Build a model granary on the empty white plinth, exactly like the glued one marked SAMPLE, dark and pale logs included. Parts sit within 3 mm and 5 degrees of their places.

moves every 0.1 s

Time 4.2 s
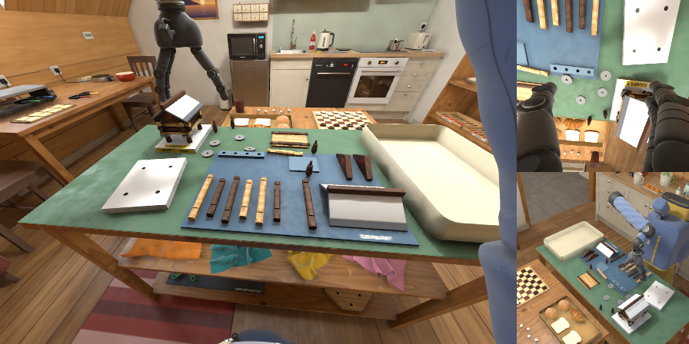C540 R449535383499600501400499503153t500408677i515590678m485590678e539454328

R499500499
R499501500
hold
Re524497502
Re525495503
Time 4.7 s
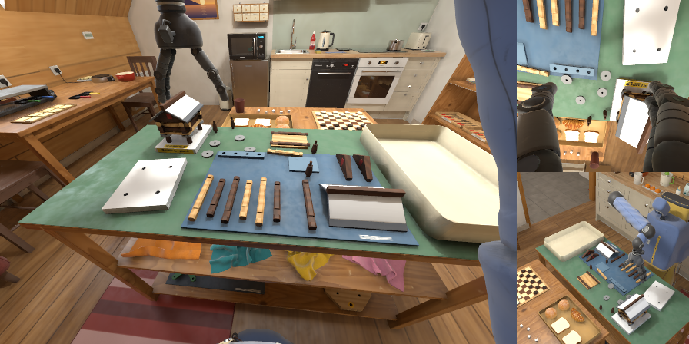C540 R449535383499600500400499503153t500408677i515590678m485590678e539454329

Re526494505
Re527494506
Re527493506
Re527493506
Re528493507
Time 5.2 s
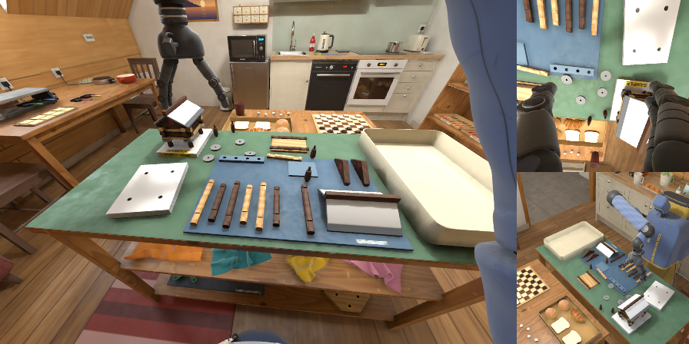C540 R449541383499600500400499503153t500408677i515590678m485590678e541456331

R499501499e528492508
Re528491509
Re528490509
Re528489509
Re528490510
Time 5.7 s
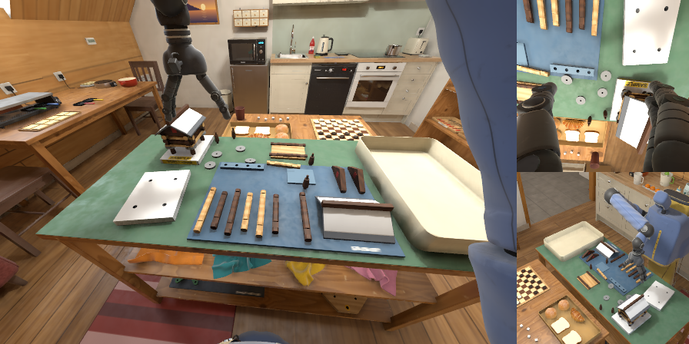C540 R449550383499600500400499504153t500408677i515590678m485590678e542461335

Re528490510
Re528489509
Re527489509
Re527490509
Re527490509
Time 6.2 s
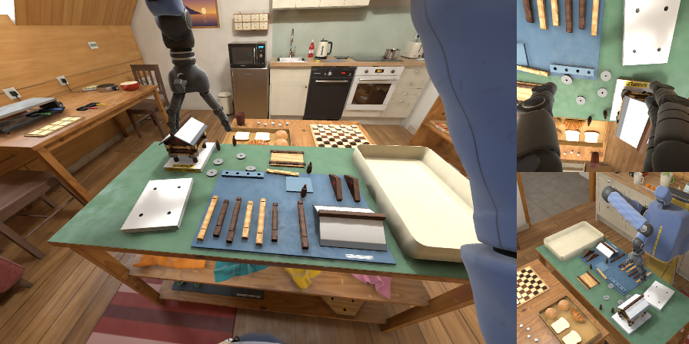C540 R449561383499600500400499504153t500408677i515590678m485590678e544467340

Re527490509
Re527490509
Re526489508
Re526490508
Re526490508
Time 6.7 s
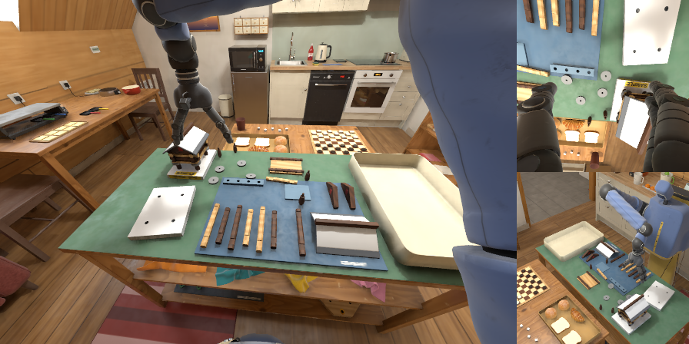C540 R449572383499600500400499504153t500408677i515590678m485590678e545473345

Re526489508
Re525489508
Re525489508
Re525489508
R499500499e525489508
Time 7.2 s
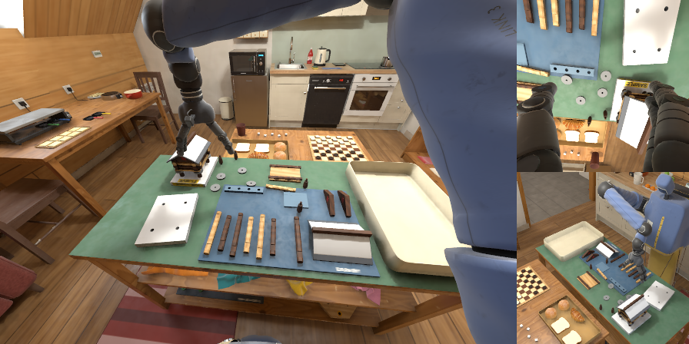C540 R448584383500600500400500504153t500408677i515590678m485590678e545480349

Re525489507
Re525490507
Re524490507
Re524490506
Re524491505
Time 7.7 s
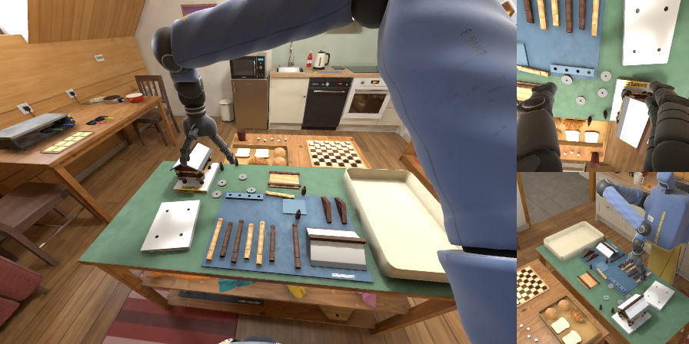C540 R448595383500600500400500504153t500408677i515590678m485590678e544486353

Re524492504
Re524493503
Re524494503
R499500499e524495503
Re524495502
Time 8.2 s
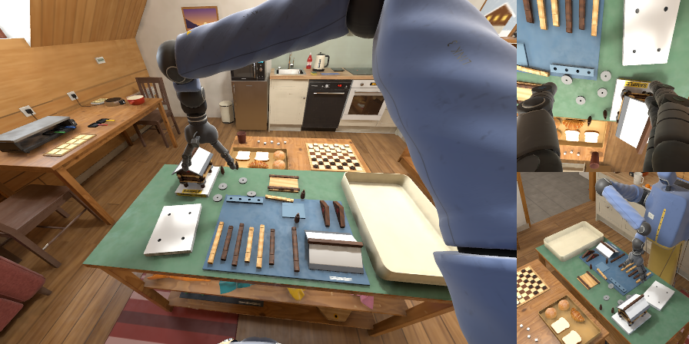C540 R448601383499600500400499504153t500408677i515590678m485590678e544489355

hold
Re524496501
hold
hold
hold
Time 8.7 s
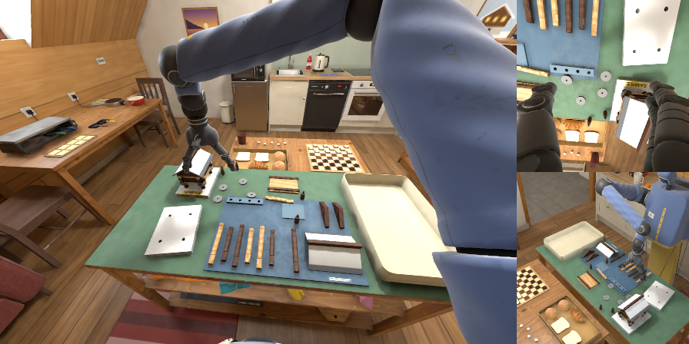C540 R448603383499600500400499504153t500408677i515590678m485590678e544490355

hold
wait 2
B498504500
B493515500
B487528499
B481539499
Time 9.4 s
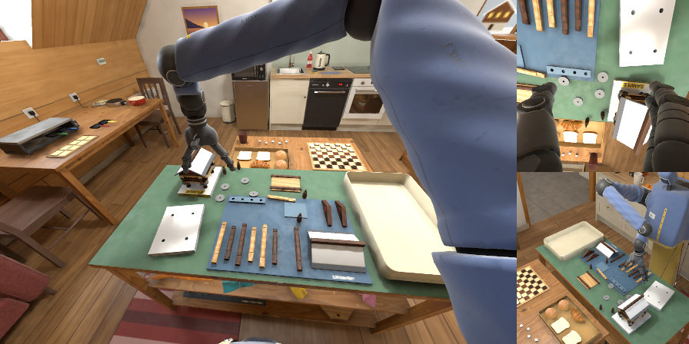C540 R446603382499600500400499504153t500408677i515590678m485590678e540489353

B477547500
B475551500
R501500501 B476549500
B479542500
B484532500
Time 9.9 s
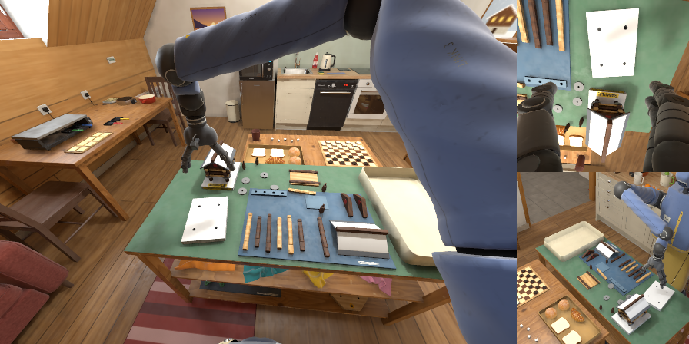C540 R448603382500600501400500504153t500408677i515590678m485590678e544489355

B491519500
hold
hold
hold
hold
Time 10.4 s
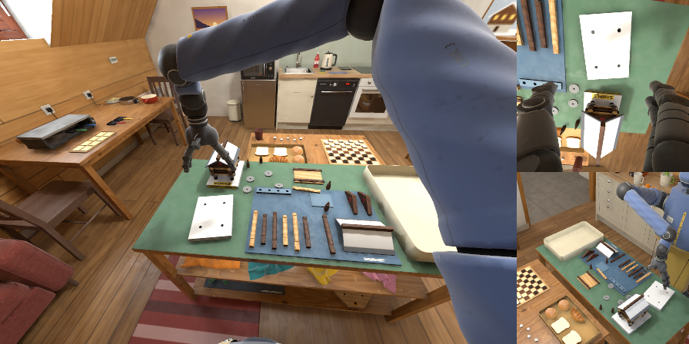C540 R448603382499600500400499504153t500408677i515590678m485590678e543489354

hold
hold
hold
hold
hold
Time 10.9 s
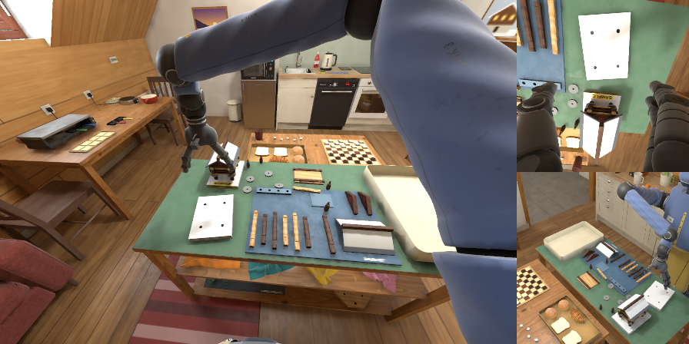C540 R447603382499600500400499504153t500408677i515590678m485590678e543489354

hold
R498500498
hold
hold
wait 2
R499501500
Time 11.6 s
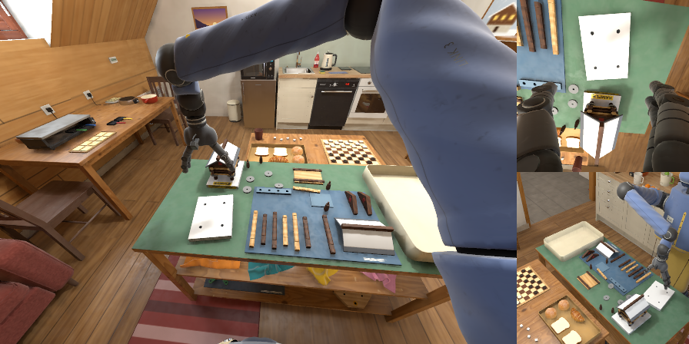C540 R447603382499600500400499504153t500408677i515590678m485590678e542489354

hold
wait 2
R508504508t500508500i500492500m500492500
R518508517t500512500i500488500m500488500
R526511524500500501500t500511500i500489500m500489500
R531512529t500509499i500490499m500490499
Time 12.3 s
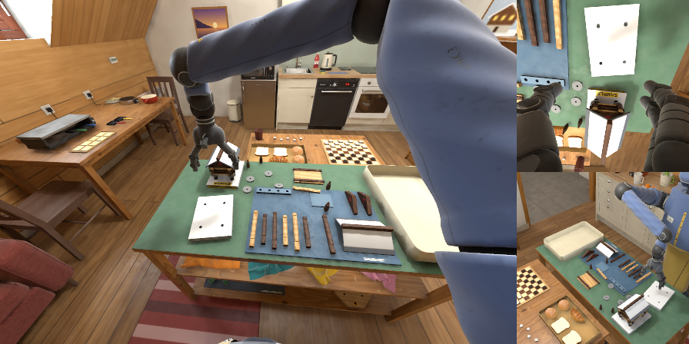C540 R454605388499600500400499504137t500419677i515579679m485579679e548491355

R535514533500500501500t500507500i500489500m500489500e554508501
R535515535500500502500t500506500i500489500m500489500e552509501
R534515536t500506500i500488500m500488500
R533515537501500501500t500507500i500489500m500489500
R531515538501500501500t500507500i500489500m500489500
